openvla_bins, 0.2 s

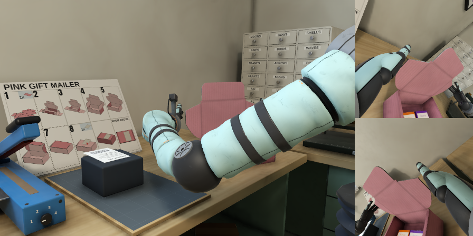R 314 -29 1078, -87 8 -49, -49 -5 87, 23, tips 47 87 62, 22 118 85, 3 129 86. L 63 -7 946, 90 -8 42, 43 5 -90, 24, tips 46 -87 62, 22 -118 84, 4 -129 85. Base. Camera 1118, 1 -98 -17

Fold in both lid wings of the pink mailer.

128 128 128 128 128 128 75 128 128 128 128 128 128 128 128 128 128 128 128 128 128 128 75 128 128 128 128 128 128 128 128 128 128 128 128
